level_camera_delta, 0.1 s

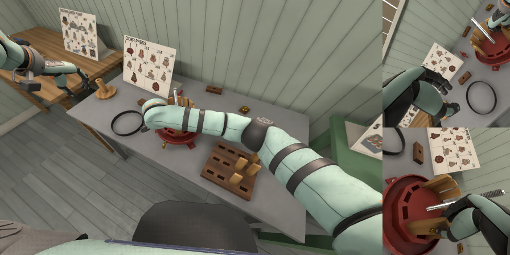R -67 470 377, 31 95 7, -8 -5 100, 7, tips 12 29 104, 19 48 106, 5 48 106. L -353 278 350, -19 98 9, -44 0 -90, 27, tips 13 -20 104, 20 -59 105, 5 -59 105. Base. Camera 644, 0 81 59, 100 0 0

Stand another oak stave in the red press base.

R500505500500500500493t500508498i500496499m500496499 L500500500500500500499t500500500i500500500 B500500500
